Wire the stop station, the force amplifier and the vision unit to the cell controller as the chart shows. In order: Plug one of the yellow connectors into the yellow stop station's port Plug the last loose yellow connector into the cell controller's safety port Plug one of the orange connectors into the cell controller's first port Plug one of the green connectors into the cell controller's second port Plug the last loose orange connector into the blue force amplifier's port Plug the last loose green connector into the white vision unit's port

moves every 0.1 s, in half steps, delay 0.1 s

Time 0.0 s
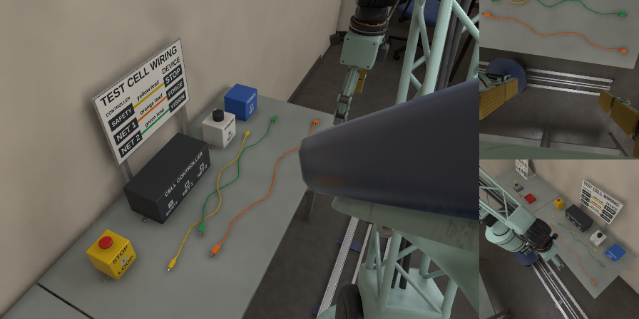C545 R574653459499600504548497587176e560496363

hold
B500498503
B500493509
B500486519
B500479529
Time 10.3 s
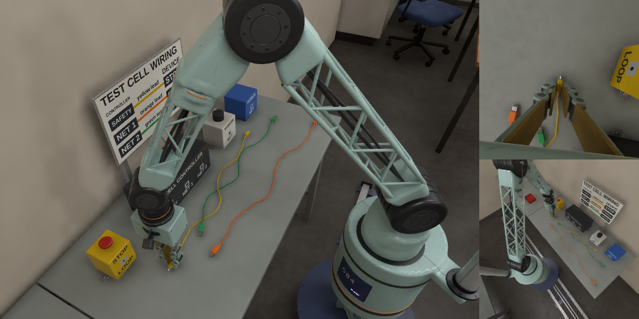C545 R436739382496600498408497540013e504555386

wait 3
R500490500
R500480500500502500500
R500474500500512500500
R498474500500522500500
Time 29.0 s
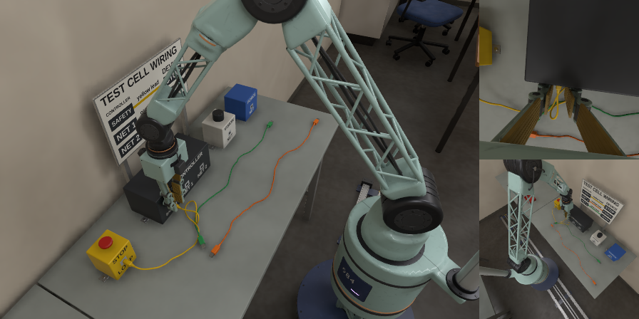C545 R438725433498600504548497588028e513549412

R527468480500476500508
R531474472500468498500
R534482467498464498500
R535492465498462498500
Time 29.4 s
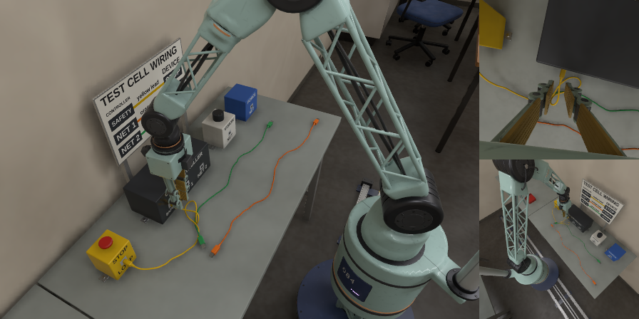C545 R444718428497600504531497595033e523542408

R537498465498462498500
R535500463500462498500
R537500463500462498500
R535500465498462498500
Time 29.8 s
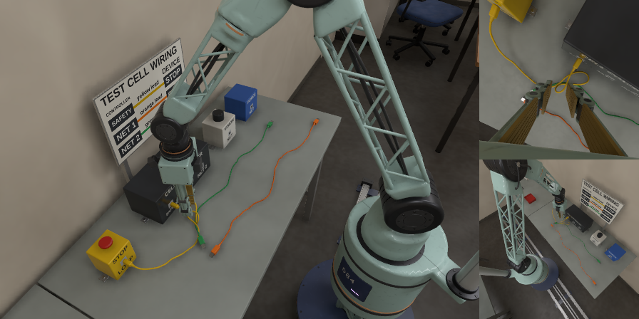C545 R451717419497600504503496600036e527539403

R535502465498462498500
R535502463498462498500
R535504463498462500500
R537504465498462500500
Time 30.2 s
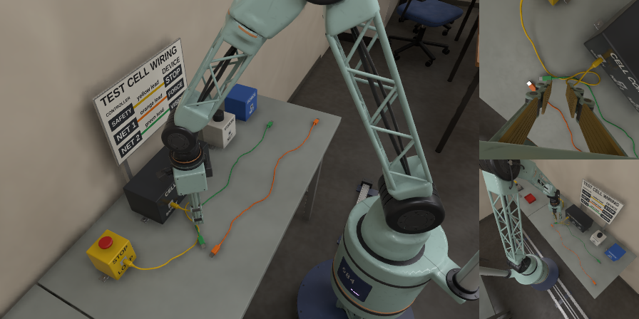C545 R457717412496600503478496598036e530537400

R537502463498462498500
R535504465498464498500
R535508465498464498500
R532516466498462500500
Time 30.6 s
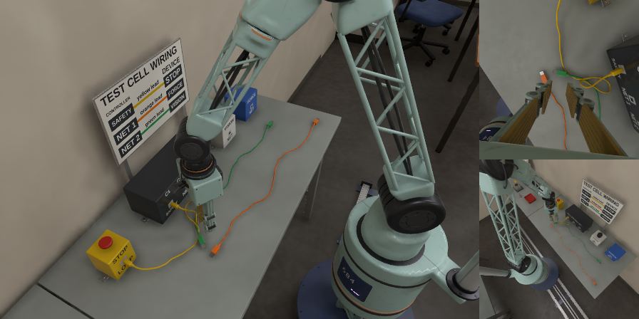C545 R464718403496600502452496588036e534535396

R528524469498462500500
R519534478498462498500
R513540487498464498500
R506534493498470500500
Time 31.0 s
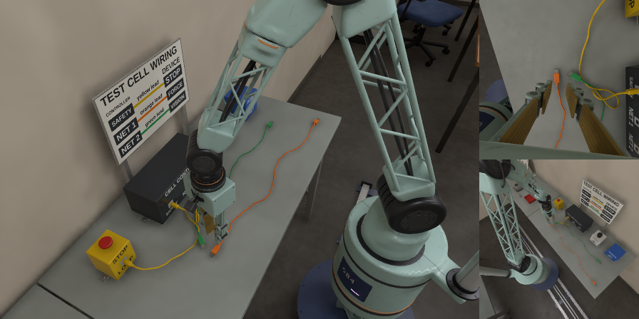C545 R470724396496600501426496568036e531537393

R502522498498480500500
R500508500498490500500
hold
hold
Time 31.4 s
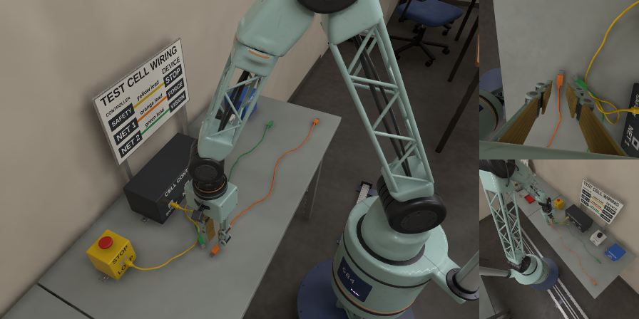C545 R470729395496600499418497557036e528538393

hold
R498520502500500500491
R497538503
R495546503
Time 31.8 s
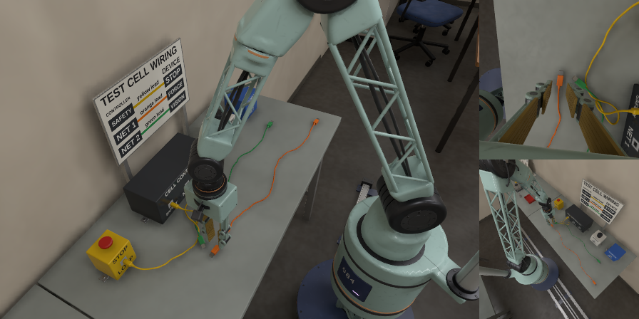C545 R470730395496600499418497558036e527539393

R498536502
R498526500
R500516500
hold
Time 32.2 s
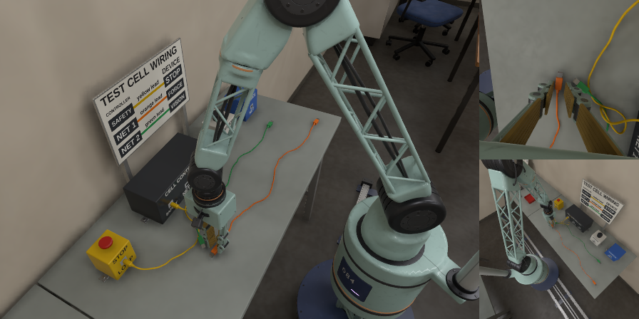C545 R469738395497600499418498558027e519544394

R500502500
hold
R500500500500500500473
R500500500
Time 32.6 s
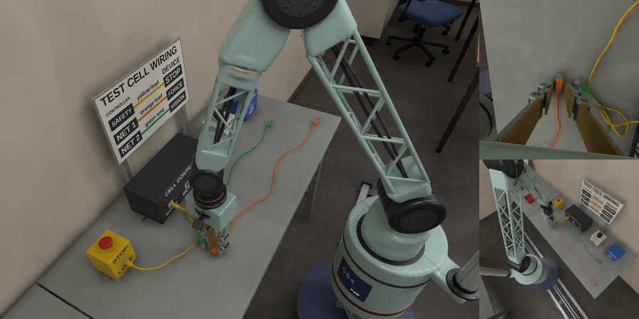C545 R469739395496600499418498558027e518544394

hold
hold
hold
hold
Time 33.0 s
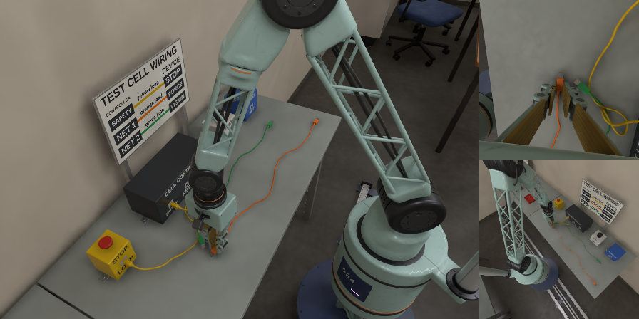C545 R469739395496600499418498558015e518544394

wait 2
R500484500
R502466502500502500500
R502452509500512500500
R498452518500524500500
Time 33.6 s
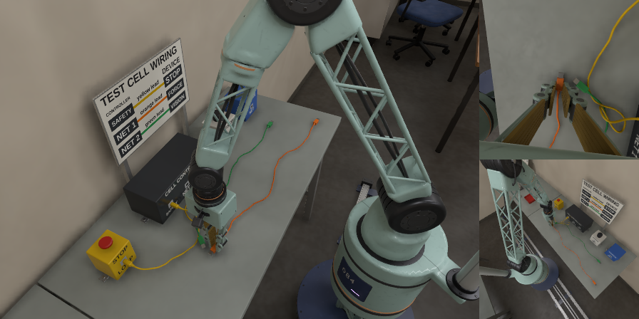C545 R470735395496600499419497558015e521542394

R497458532500532498500
R494468546500536498500
R494480554500538498500
R493488556502538500500
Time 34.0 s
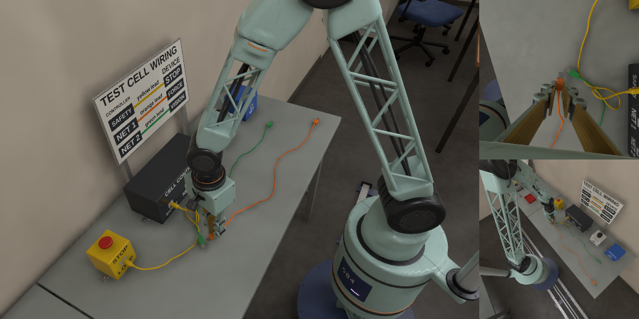C545 R469726402496600499433498574015e530537397

R493494556502538500500
R493496558502538498500
R493496558502538498500
R491496557504538499500
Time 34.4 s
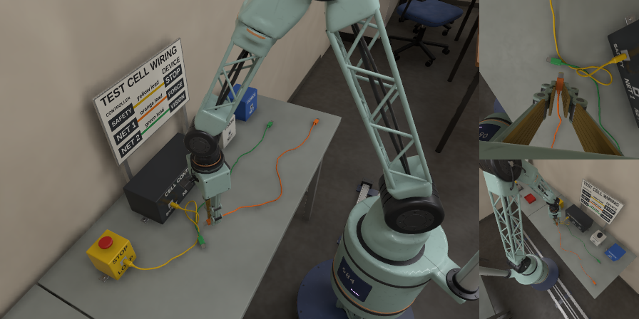C545 R468724417497600500460499592015e531538406

R493498558504538501500
R493502558504538501500
R493504560502538500500
R491504559502538498500
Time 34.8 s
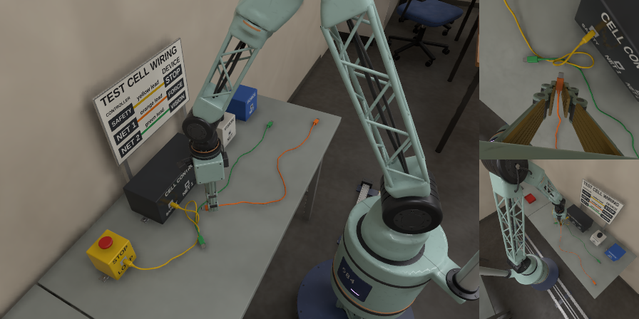C545 R467724429497600501484499599015e530538411

R487506557502538498500
R482506553504538501500
R474508550504538501500
R469510546504538501500
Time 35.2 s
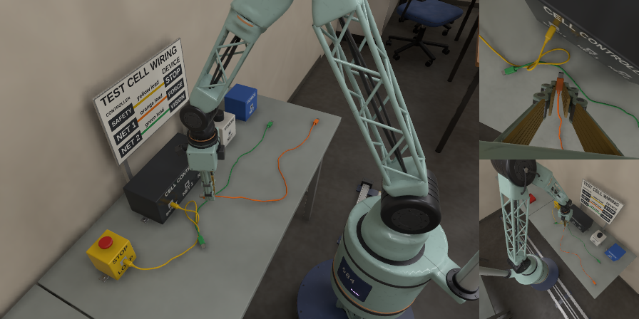C545 R465725443498600502516499599015e527542419

R462512539502538500500
R460514532502536500500
R469510520502528500500
R481506510502520502500
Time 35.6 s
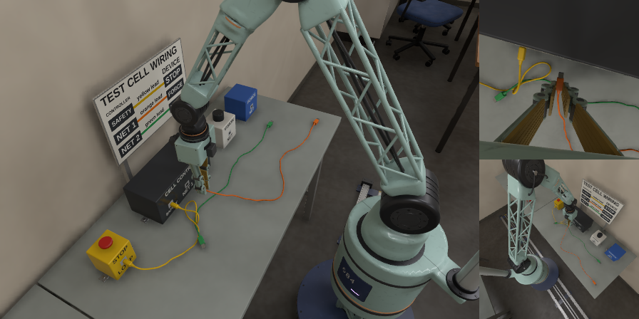C545 R458728451500600503543498590015e521546424

R491502504503510503500
hold
hold
hold
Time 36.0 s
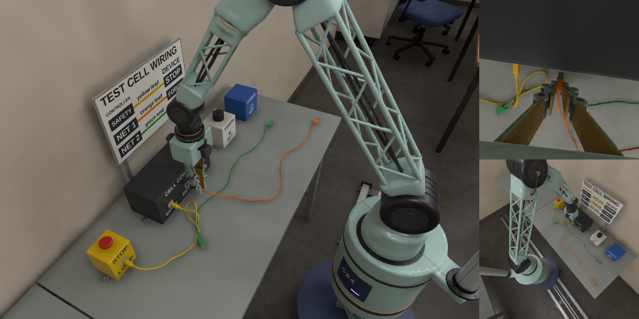C545 R456728452499600504548497587015e520547424

hold
R496500501
R491498502
R489498504
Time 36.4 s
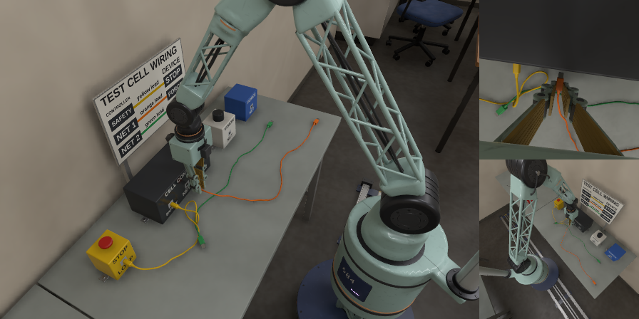C545 R455728452499600504548497588015e520547424

R489500504
R491502504
R490500506500500502500
R488498506
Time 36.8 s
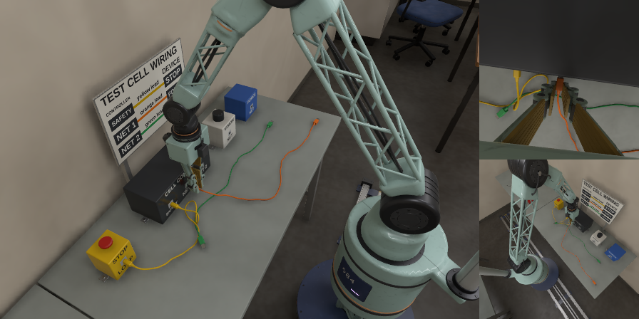C545 R454728453499600504548497588015e519548424

R488498506
R488500506
R488500508
R488500508
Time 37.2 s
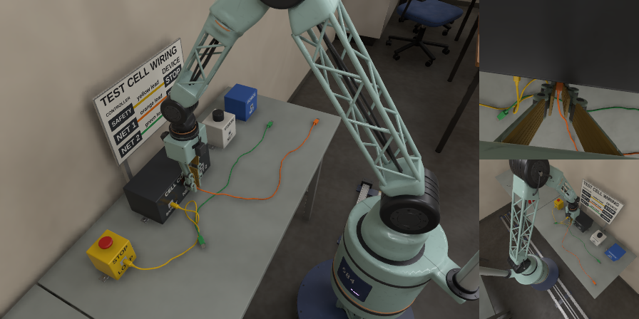C545 R452728454499600503548497588015e518548425

R486500507
R484500509
R486500509
R488500508
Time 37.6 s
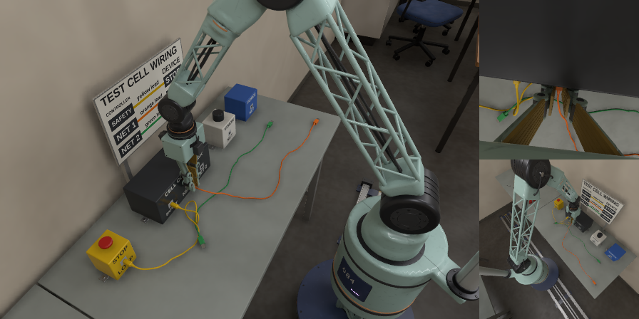C545 R450728455500600503548497588015e517549426

hold
hold
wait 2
R495500503
R502500498
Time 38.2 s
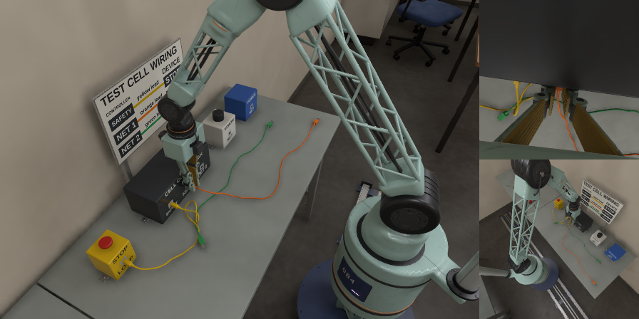C545 R450728455500600503548498588015e517549426

R505500497
hold
hold
hold
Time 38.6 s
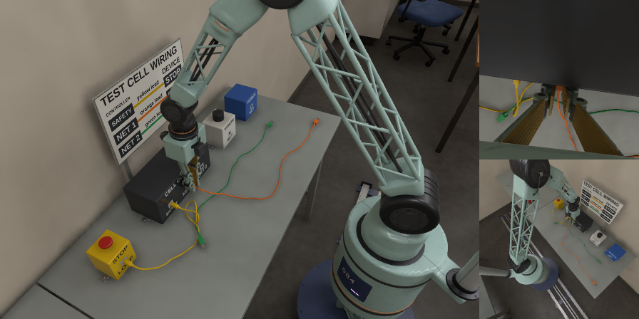C545 R450728455498600504548498588015e518549425

hold
R502500498500502498514
R500498500500500498513
hold
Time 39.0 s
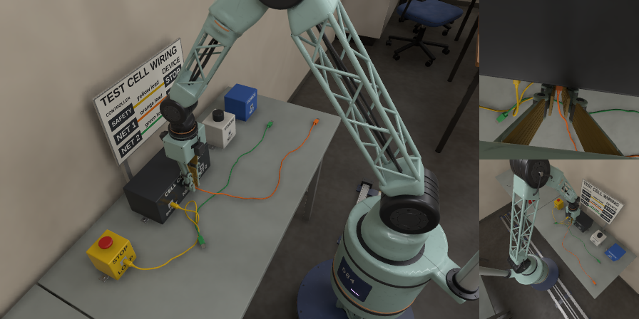C545 R450728455499600504549497587015e518549425

R500498498
R502494498
R504488499
R507480497
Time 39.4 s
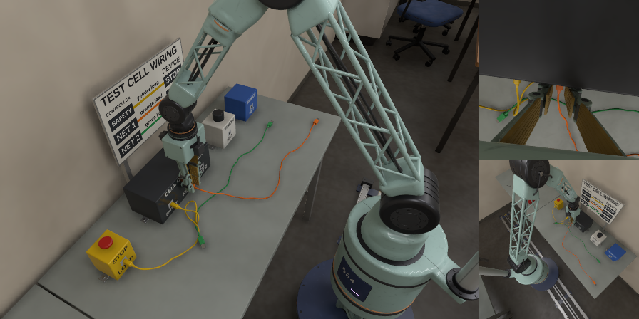C545 R451727455499600504548497588028e519548424

R510478494
R512474491498490500500
R513476489498476500522
R512478484498468500500
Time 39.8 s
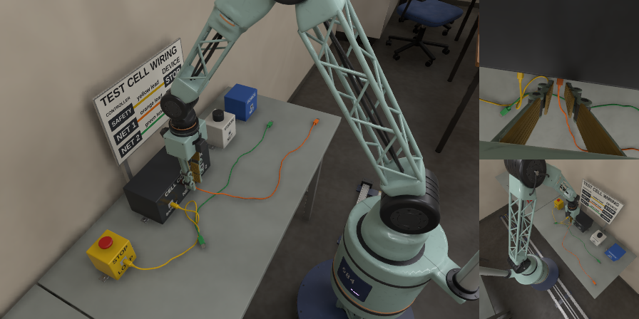C545 R452722453498600504544497590028e523544422

R511482478498464500500
R510486476498462500500
R508490473498462500500
R507492471498462500500
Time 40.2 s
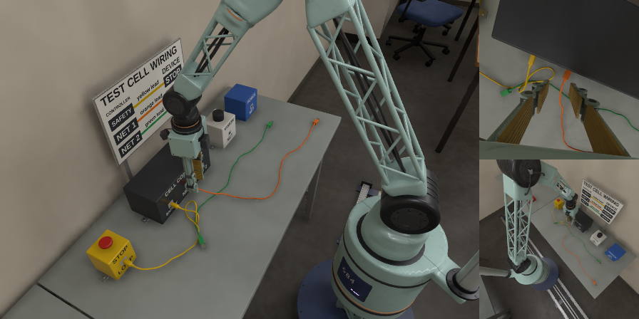C545 R454719448497600502518498598050e527542419

R505494468496462499500
R503496468496464499500
R501496469496464499500
R501498469498462500500
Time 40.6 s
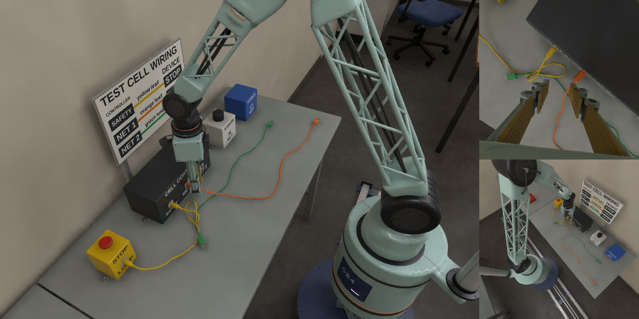C545 R454717441497600500490500599050e528541416

R499500469498462500500
R499502467496464499500
R501502469496464499500
R501502469498462500500
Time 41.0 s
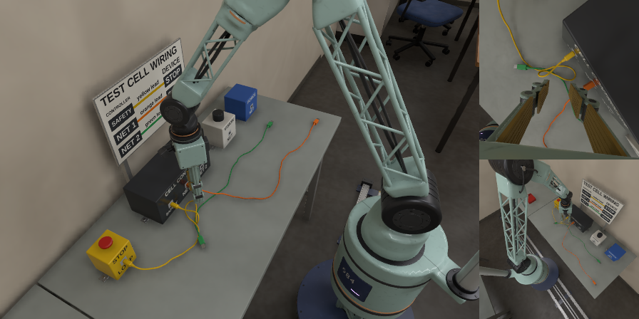C545 R453717433498600498463501593050e527540413

R499502467498462500500
R501502469498462498500
R503504470497462497500
R503502468496464499500
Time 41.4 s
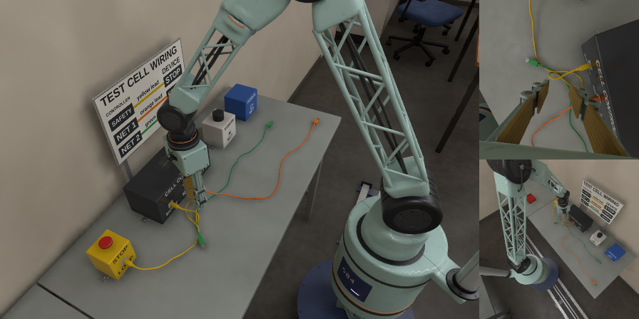C545 R453718426499600497438502578050e526541410

R501502469498464500500
R501500467498462498500
R501502467498462498500
R501502467498464500500
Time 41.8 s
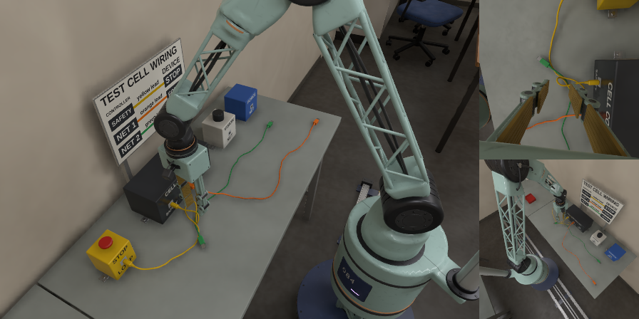C545 R453718419501600496420503560050e525541407

R501500467496464499500
R501502469498462498500
R500504471498462498500
R501506469498462498500
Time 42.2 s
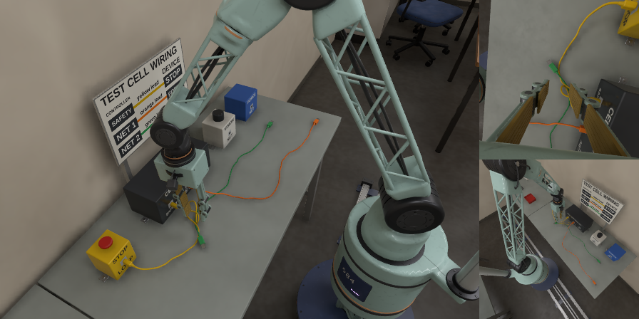C545 R454719410504600497406504533050e524541402

R502508472498464498500
R502512472498464498500
R504514474498462500500
R505520479498462500500
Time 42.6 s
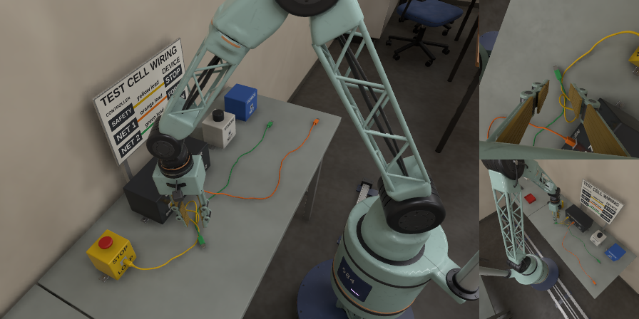C545 R454720404506600497401506509050e522542399

R506524483498464498500
R502530490500464498500
R503528497500464498500
R502522500500470500500
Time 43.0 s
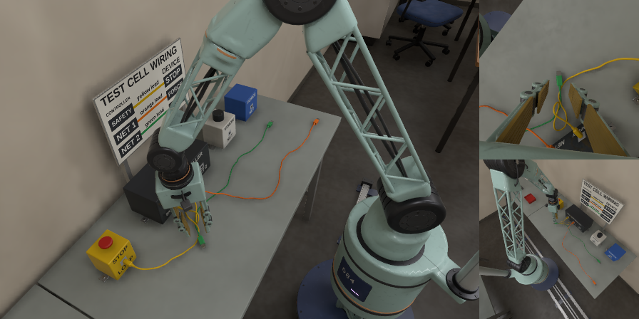C545 R456726399508600499403508477050e517545396

R500514502500480500500
R500506500500490500500
hold
hold
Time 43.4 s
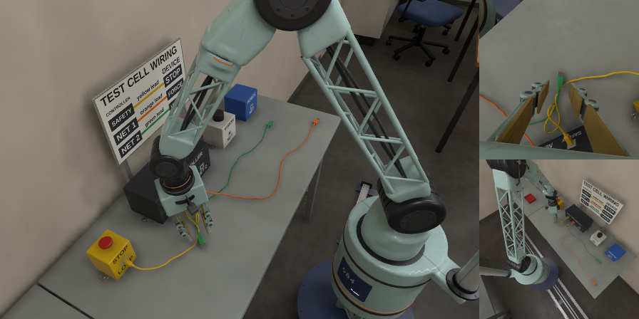C545 R456729399509600500407508465050e516546395

hold
R502518502500500500478
R502534502
R502540500
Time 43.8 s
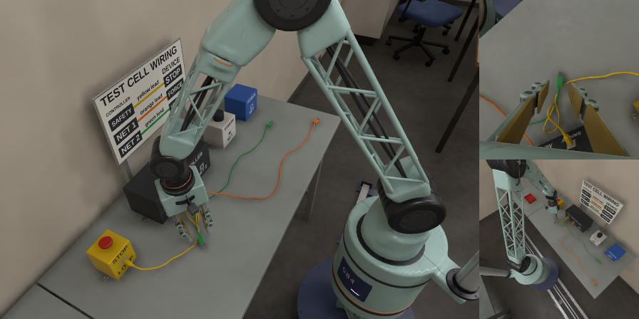C545 R457730399508600500407508465050e515546396

R502530498
R502520498
R502512500
hold
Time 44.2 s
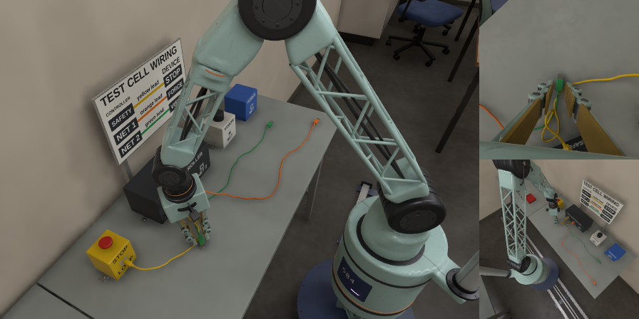C545 R457737399509600500407508465028e510550396

hold
hold
R500500500500500500487
hold
hold
